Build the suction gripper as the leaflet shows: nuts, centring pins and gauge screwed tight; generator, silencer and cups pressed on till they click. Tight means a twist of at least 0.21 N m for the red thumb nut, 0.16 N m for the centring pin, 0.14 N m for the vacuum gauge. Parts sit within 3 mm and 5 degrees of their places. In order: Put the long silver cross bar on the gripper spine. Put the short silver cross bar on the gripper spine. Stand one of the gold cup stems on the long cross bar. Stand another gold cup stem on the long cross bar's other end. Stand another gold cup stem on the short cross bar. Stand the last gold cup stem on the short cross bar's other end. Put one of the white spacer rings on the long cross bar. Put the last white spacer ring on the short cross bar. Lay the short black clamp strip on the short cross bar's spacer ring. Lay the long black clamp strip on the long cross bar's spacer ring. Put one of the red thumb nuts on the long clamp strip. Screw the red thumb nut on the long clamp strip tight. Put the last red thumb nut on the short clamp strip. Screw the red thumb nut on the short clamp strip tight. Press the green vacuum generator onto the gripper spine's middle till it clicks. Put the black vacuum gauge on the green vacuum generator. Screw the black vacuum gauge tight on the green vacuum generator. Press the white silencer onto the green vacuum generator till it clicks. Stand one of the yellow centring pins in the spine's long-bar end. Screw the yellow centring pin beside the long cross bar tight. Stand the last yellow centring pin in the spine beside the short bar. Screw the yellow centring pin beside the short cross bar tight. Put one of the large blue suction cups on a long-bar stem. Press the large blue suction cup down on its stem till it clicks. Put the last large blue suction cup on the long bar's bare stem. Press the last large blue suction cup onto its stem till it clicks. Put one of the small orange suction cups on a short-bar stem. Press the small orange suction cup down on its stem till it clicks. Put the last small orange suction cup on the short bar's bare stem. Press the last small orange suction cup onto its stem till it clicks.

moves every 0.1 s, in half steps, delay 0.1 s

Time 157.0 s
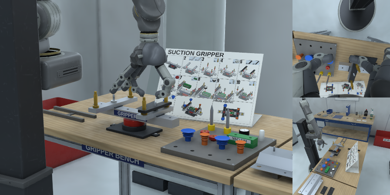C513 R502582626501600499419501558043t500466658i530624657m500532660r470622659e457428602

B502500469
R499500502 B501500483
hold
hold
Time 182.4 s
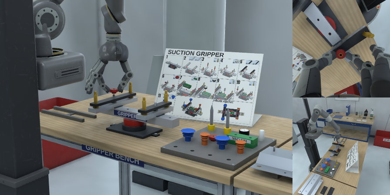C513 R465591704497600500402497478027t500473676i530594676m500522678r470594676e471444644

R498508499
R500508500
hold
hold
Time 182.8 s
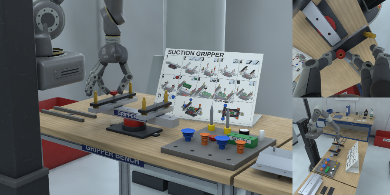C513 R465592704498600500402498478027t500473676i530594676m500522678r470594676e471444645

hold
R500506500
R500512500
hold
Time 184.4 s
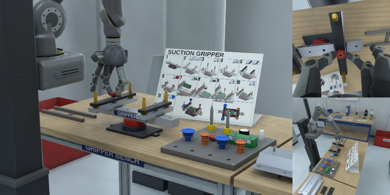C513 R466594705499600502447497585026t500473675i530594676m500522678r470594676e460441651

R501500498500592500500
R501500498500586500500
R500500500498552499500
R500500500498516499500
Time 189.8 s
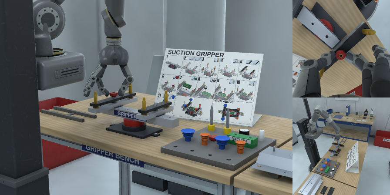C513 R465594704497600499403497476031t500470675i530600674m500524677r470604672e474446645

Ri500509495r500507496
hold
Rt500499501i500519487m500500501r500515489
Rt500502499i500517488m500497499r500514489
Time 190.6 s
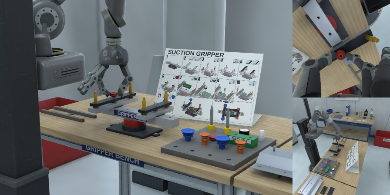C513 R466594704497600499404497472026t500473675i530620661m500522677r470620661e474446645

R499500502500578500500t500518494i500492506r500492506
R499500502500602500500i500492505r500492505
R499500502500608500500i500492505r500492505
R499498502500608500500i500492505r500492505
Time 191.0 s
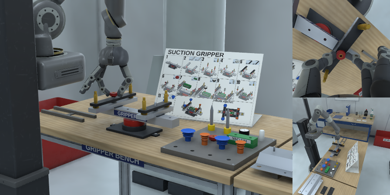C513 R466594704497600501409497542025t500474675i530608670m500522677r470608669e468443648

R500500500500610500500i500492505r500492505
R500500500500612500500i500493504r500492504
R500500500500612500500
R502500501500582500500
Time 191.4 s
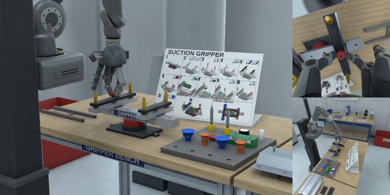C513 R466594704498600503463497593025t500474675i530601674m500522677r470600674e459440652

R500500500500534500500i500498501r500496502
hold
R500500500500500500500
hold
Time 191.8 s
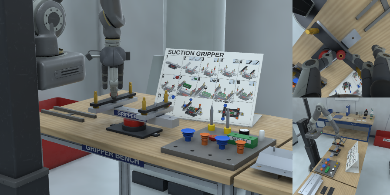C513 R466594704499600503489497599025t500474675i530599675m500522677r470595676e457440653

Rt500517494i500498500m500475490
Rt500508497i500499500m500488496
R500500500500498500500t500499500i500501500m500500501
R500500500500468500500t500498500m500501500
R500500500500422500500t500498500m500502500
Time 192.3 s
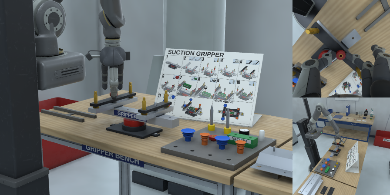C513 R466594704499600503479497598029t500471675i530599675m500523678r470595676e458440652

R500500500500396500500
R500500500500388500500
R500500500500388500500
R500500500500392500500
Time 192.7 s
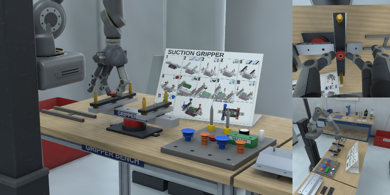C513 R465594704497600501413497549031t500470675i530599675m500524677r470595676e467443648

R500500500502394501500
R499500497500394500500
R501500498500414500500
R500500500500458500500t500501500i500501499m500501500r500502499
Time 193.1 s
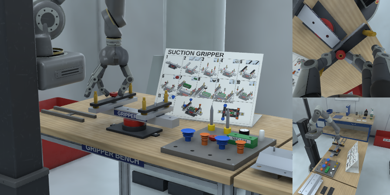C513 R465594704497600499403497474031t500470675i530599675m500524677r470595676e474446645

R499500502500490500500
hold
hold
R500500500500502500500t500499500i500525482r500528481
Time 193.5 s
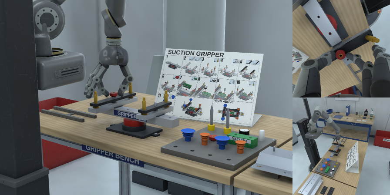C513 R465594704497600499405497470032t500471675i530600674m500525677r470596676e475447645

Rt500504499i500522485m500493498r500526483
R500500500500502500500t500511497i500513492m500484495r500515490
R500500500500512500500t500518494i500494505m500475490r500494504
R500500500500550500500t500518494i500492506m500476490r500492506
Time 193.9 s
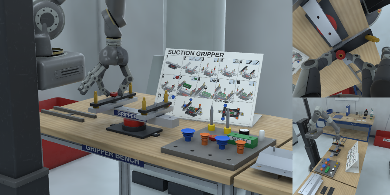C513 R465594704497600499403497474026t500473675i530618663m500522676r470617663e474446645

R500498500500588500500t500518494i500492506m500475490r500492505
R500498500500604500500i500493504r500492505
R500500500500608500500i500492505r500492505
R500498500500610500500r500492505
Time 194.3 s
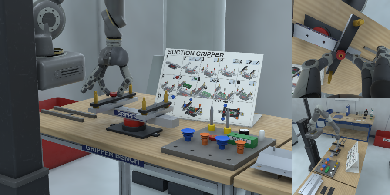C513 R466594704497600502412497548025t500474675i530607670m500522676r470606670e467443648

R500498500500612500500i500493504r500492504
R500500500500612500500r500491504
R500498500500606500500
R500498500500568500500i500497501r500496502
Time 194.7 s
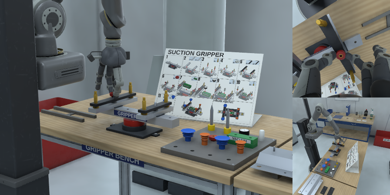C513 R466594704499600503479496598025t500473675i530601674m500522676r470597675e458440652

hold
Ri500497501r500499501
Ri500496502
Rt500514495i500497501m500479492
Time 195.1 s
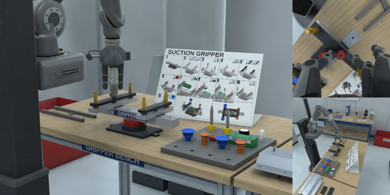C513 R466594704499600504488496599025t500473675i530596676m500522676r470595676e457440653

Rt500505499i500499500m500492498
R500498500500494500500t500499500i500502499m500501500
R500500500500456500500t500498500i500503499m500502500
R498500499500412500500
R500500500500392500500
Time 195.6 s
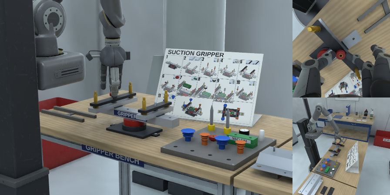C513 R465594704498600503455496589030t500471675i530598675m500524677r470595676e461441651

R500500500500388500500
R500500500500390500500
R500500500500392500500
R500500500500394500500
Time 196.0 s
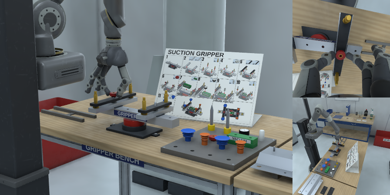C513 R465594704497600501406497534031t500471675i530598675m500524677r470595676e470444647

R500500500500394500500
R500500500500426500500
R501500498500472500500
R498500499500496500500
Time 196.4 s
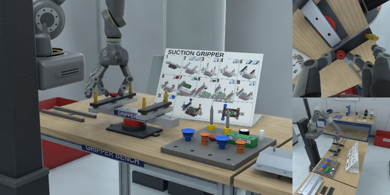C513 R466594704497600499405497470031t500471675i530598675m500524677r470595676e475447645

hold
Rt500499500i500515491m500501501r500516491
Rt500503500i500525483m500496500r500529482
R500500500500502500500t500510497i500518489m500485495r500521487
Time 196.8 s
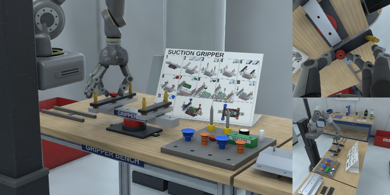C513 R465594704497600499405497470032t500470675i530605671m500525677r470602673e475447645

Rt500517495i500501499m500475490r500503498
R500500500500504500500t500518494i500492506m500475489r500494504
R500500500500536500500t500518494m500475490r500496503
R500498500500580500500t500518494i500492505m500474490r500500499
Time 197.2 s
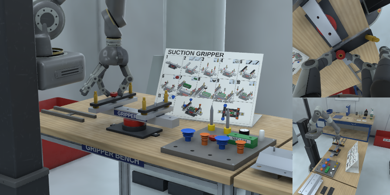C513 R465594704497600499403497476026t500473675i530612667m500522676r470609670e474446646

R500498500500602500500i500492505r500501499
R500500500500606500500i500492505r500501499
R500500500500610500500i500492505
R500500500500610500500
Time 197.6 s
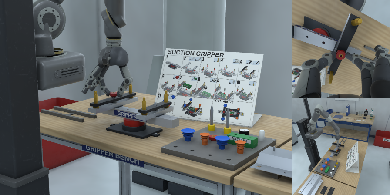C513 R466594704497600502414497551025t500473675i530604672m500522677r470604673e466442649

R500498500500610500500
R500500500500612500500
R500500500500582500500
R500498500500536500500
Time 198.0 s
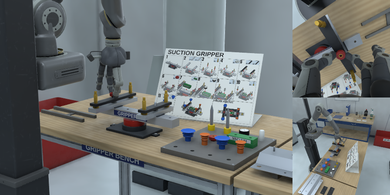C513 R466594704499600504481496598025t500473675i530599675m500522677r470604673e457440652

hold
hold
Rt500512496m500481493r500503498
R500500500500490500500t500504499m500494498r500501499
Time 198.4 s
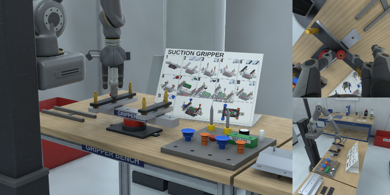C513 R466594704499600504489496599026t500473675i530599675m500522677r470604673e457440653

R500500500500450500500t500499500m500501500r500501500
R498500499500408500500t500498500m500502500
R498500499500390500500
R500500500500388500500
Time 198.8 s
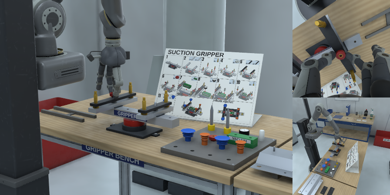C513 R465594704498600503443496582030t500471675i530599675m500524677r470603673e463442650

R500500500500390500500i500503498m500502500r500502499
R500500500500392500500
R500500500500394500500r500501499
R500500500500396500500r500501499
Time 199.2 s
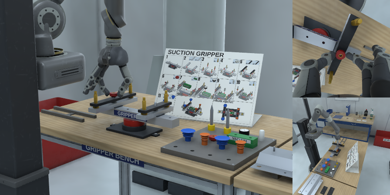C513 R465594704497600500401497511032t500470675i530601674m500526677r470606672e472445646

R500500500500432500500
R500500500500476500500
hold
Rr500505497
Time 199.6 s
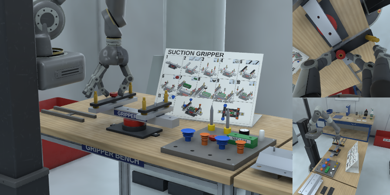C513 R465594704497600499405497470033t500470675i530602673m500526677r470602674e475447645

Rt500499501i500517489m500499501r500515490
Rt500502500i500522484m500496500r500522483
Rt500509498i500514490m500487496r500516488
R501500498500502500500t500517495i500500499m500476491r500505496
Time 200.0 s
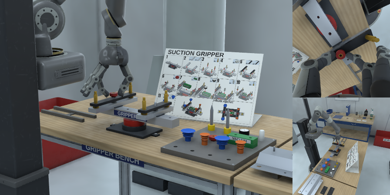C513 R465594704497600499405497471029t500471676i530619661m500523677r470619662e475447645

R501500498500506500500t500519494i500492506m500474489r500492506
R500498500500540500500t500518494i500492506r500492506
R500498500500582500500t500519494i500492505m500474489r500492506
R500500500500604500500i500492505r500492505
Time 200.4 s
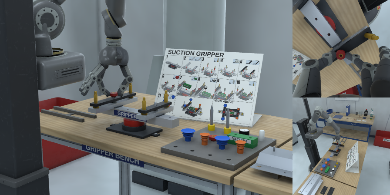C513 R465594704497600500400496493025t500473675i530612667m500521677r470614666e472445646

R500500500500608500500i500492505r500492505
R500498500500608500500t500518494i500492505r500492505
R500500500500610500500t500517494i500492505m500475490r500492504
R500500500500612500500i500492504r500493504
